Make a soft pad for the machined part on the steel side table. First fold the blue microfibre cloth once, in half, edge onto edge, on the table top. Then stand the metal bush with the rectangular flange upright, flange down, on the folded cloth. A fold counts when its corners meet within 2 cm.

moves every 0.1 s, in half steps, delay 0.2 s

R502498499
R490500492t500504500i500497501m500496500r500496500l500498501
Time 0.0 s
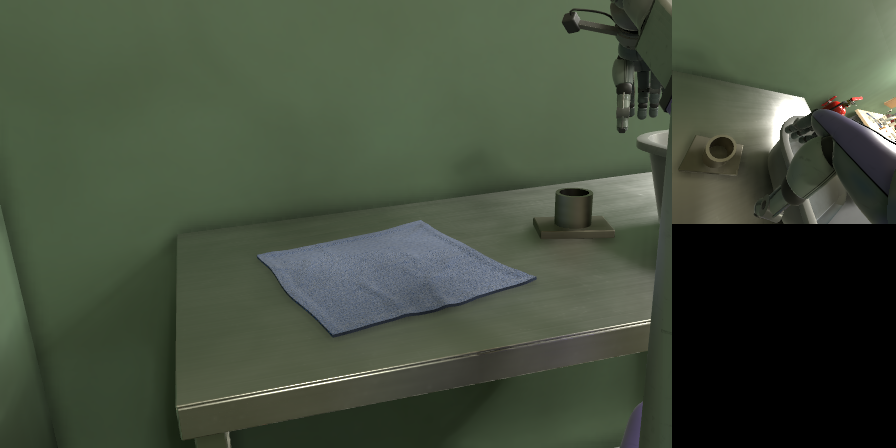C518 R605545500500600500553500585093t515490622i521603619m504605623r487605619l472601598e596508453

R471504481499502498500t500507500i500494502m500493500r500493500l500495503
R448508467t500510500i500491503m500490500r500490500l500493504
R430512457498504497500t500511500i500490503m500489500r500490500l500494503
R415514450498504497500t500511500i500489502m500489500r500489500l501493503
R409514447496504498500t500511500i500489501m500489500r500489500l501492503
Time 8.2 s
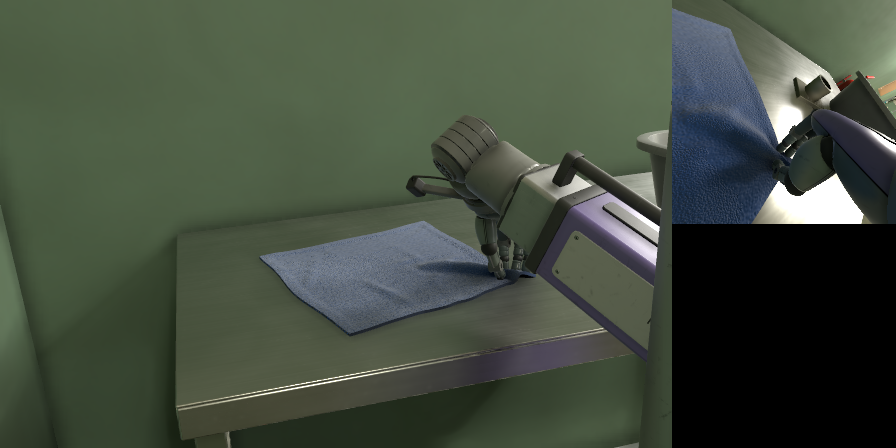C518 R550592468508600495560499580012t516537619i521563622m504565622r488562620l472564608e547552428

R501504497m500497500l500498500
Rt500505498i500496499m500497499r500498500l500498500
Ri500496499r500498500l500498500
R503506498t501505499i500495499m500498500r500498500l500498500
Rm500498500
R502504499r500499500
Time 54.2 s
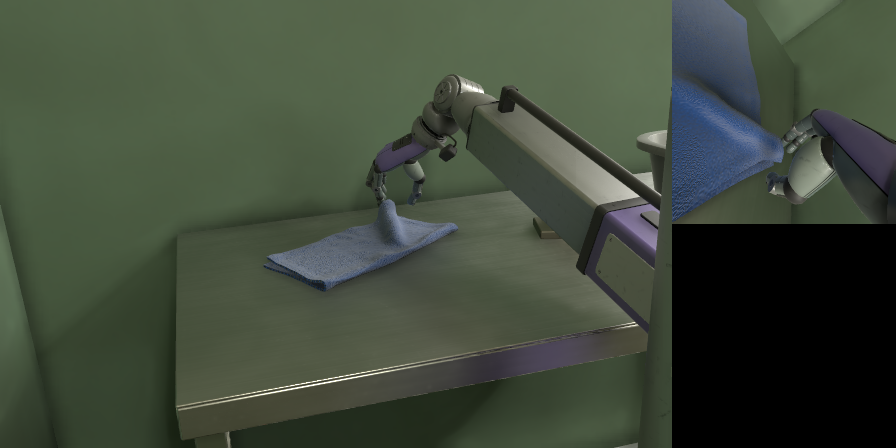C518 R517583542504593535401497517040t515520622i521575623m504575623r487575619l473576607e552544500

R502468499
hold
hold
hold
hold
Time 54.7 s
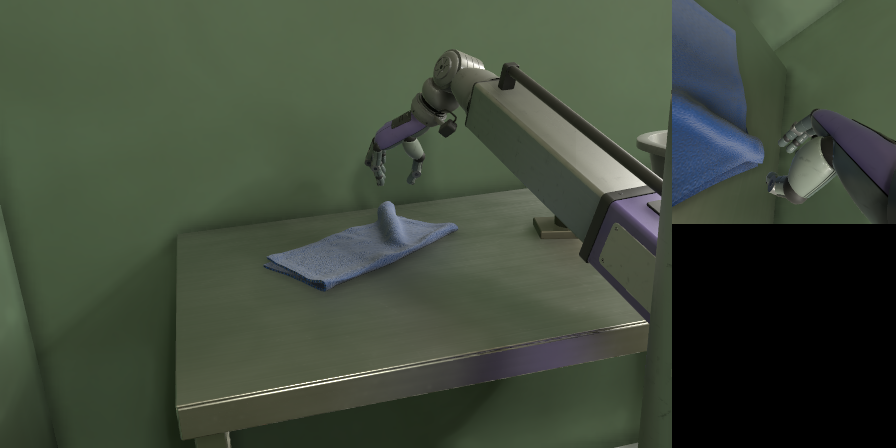C518 R517574542504593535401497517040t515520622i521575623m504575623r487575619l473576607e552536501

R499498498497502502500t500498500i500502500m500502500r500502500l501501500
R499500498494506502500t500495500i500505500m500505500r500505500l500504500
R499504498489512502500l500504500
R497506499484518505500l500505499
R497506499479522509500l500503499
R497508499477526508500
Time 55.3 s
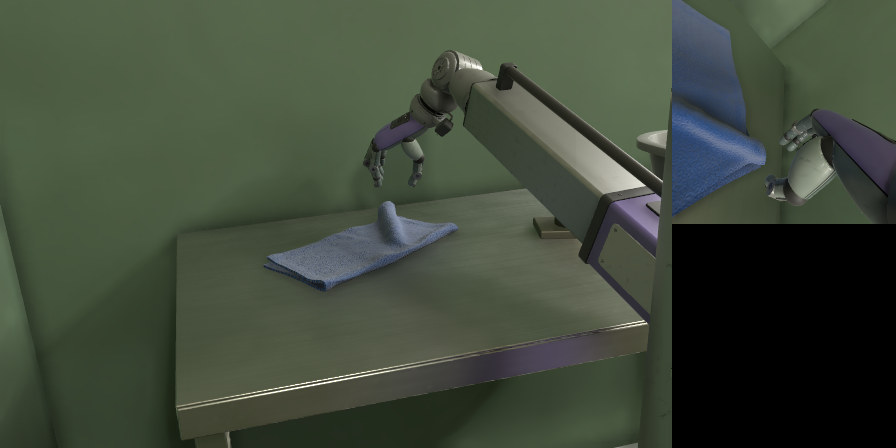C518 R517575542504595530403497523048t515516622i521579623m504579623r487580619l473579607e551536501

R497510499475528506500
R496510498475528506500
R497510499477526508500
R497510499479524509500
R499512498484518505500
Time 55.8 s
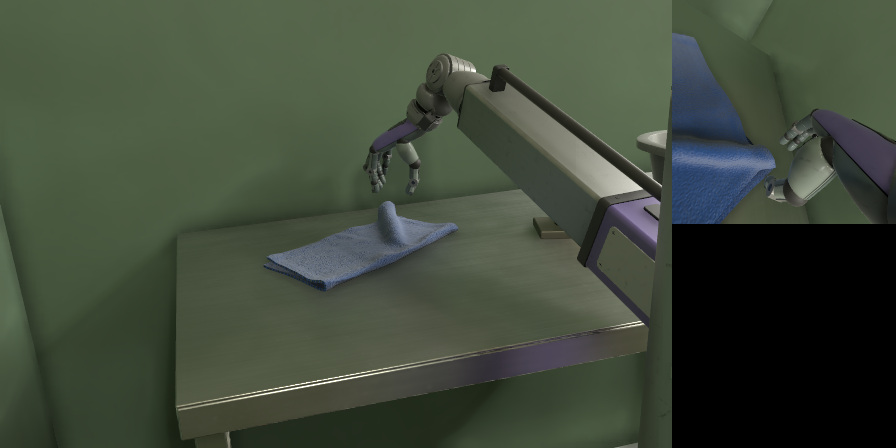C518 R516578541502600508411498546049t515515622i521580623m504580623r487580619l473582606e550537505

R501516497491510504500
R501524497
R502528499
R502528499500500500500
R502524499
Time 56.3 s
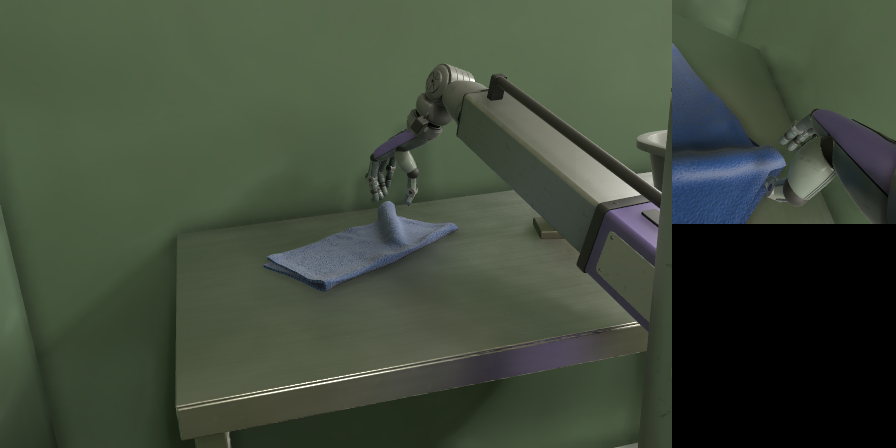C518 R515585541499600498417500555049t515515622i521580623m504580623r487580619l473582606e550542507

R501514497
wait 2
Rt500503500i500497500m500497500r500497500l500497501
R502498499t500504500m500499500
Rt500501500i500498500m500499500r500499500l500499500
Rr500499500l500499500
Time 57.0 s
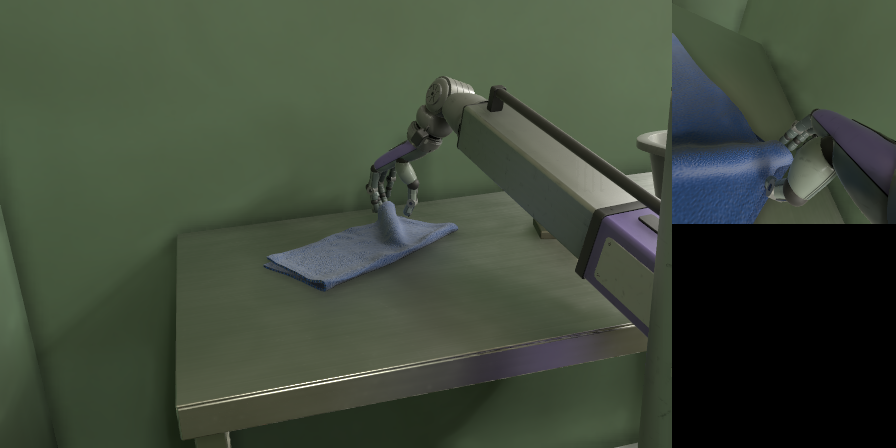C518 R515588541499600497417500555049t515516622i521580623m504579623r487580619l473581606e550545507

Rt500503500i500497500m500498500
Rt500499500i500499500m500499500
Rt500503500i500497500m500496500r500497500l500497501
Ri500499500m500499500
Rt500507499i500497500m500499500
Rt500501500i500499500m500498500
Rt500502500m500499500
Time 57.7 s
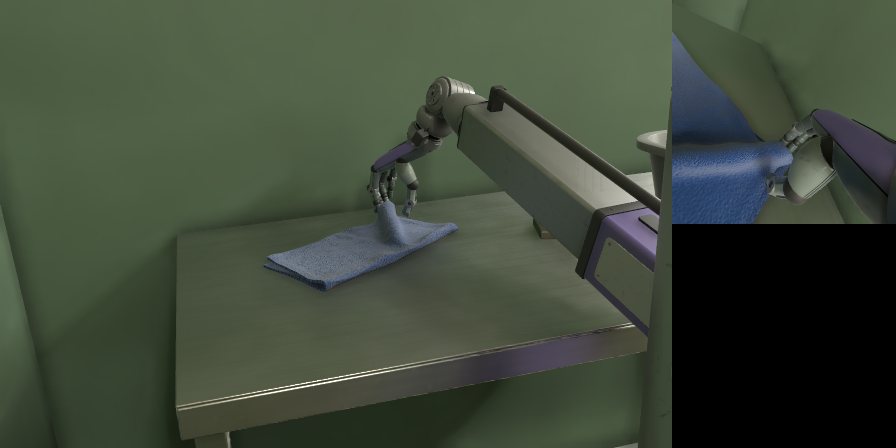C518 R515588541499600497417500555040t515520622i521575623m504576623r487575619l472576607e550545507

Rt500505499i500497500m500497500
R502498496t500501500i500498500r500497500l500497500
Ri500501500m500499500r500496500
R503496498t500504500i500498500m500498500
Rt500500501i500499500r500499500
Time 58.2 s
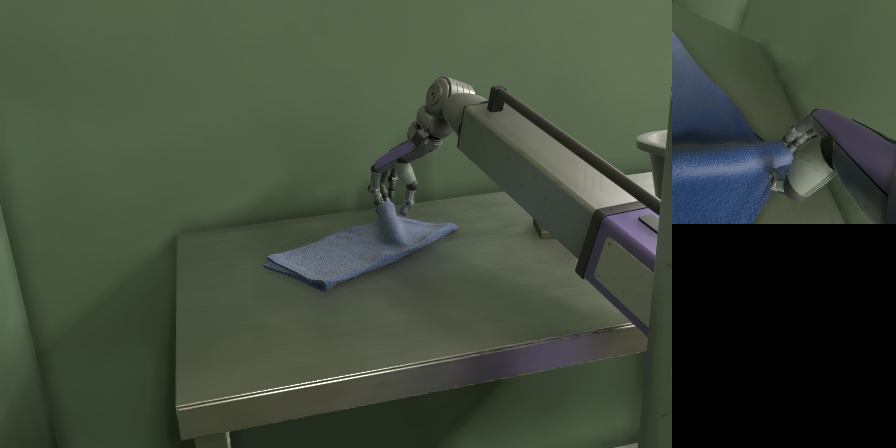C518 R515588540499600497417500555033t515524621i521572623m504573623r487573619l473574608e550545507

Rt500502500m500499500
Rt500498500i500501500m500499500
Rt500502500i500497500m500496500r500497500l500497500
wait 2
Rt500503499i500499500r500496500l500496500
Rt499500500r500499500l500500501
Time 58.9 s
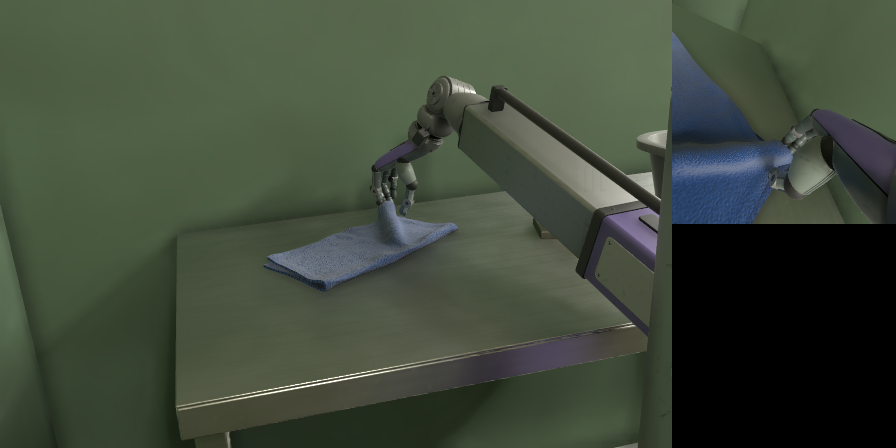C518 R515588541499600497417500555026t515527622i521568623m504568623r487569619l472570608e550545507

Rt500501500r500498500l500498500
R502498496t500505499i500498500m500498500r500497500l500497500
Rt500501500m500497500r500498500l500498500
Ri500501500m499500500r500498500l500498500
R502498499t500503500i500498500m500499500r500497500l500497500
Rt500499501i500499500r500501500l500501500
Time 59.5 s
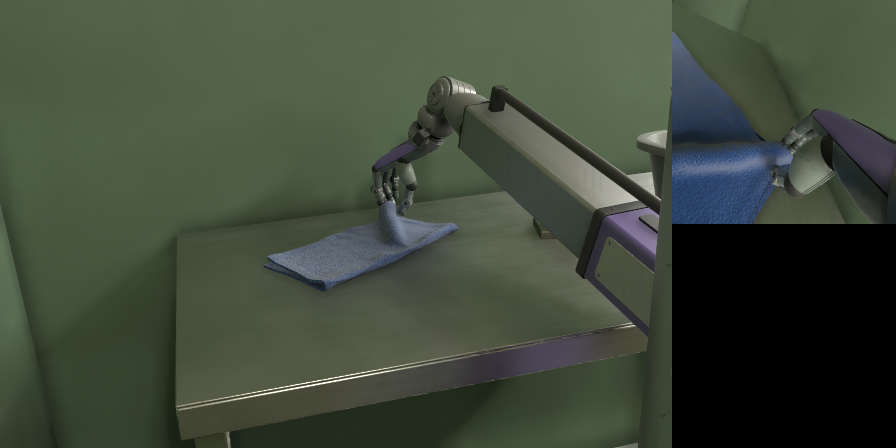C518 R516588540499600497417500555022t515530621i521567623m504566623r487564619l472566608e550545507

Ri500501500m501500500r501500500l501500500
Rt500504499i500498500m500498500r500498500l500498500
Rt500501500i500499500m500499500r500501500l500501500
Rt500504500i500496500m500496500r500498500l500498500
Rt500499500i500498500m500501500
Rt500504499i500498500m500499500r500496500l500496500
Rt501509497i500495499m500497499r500496500l500496500
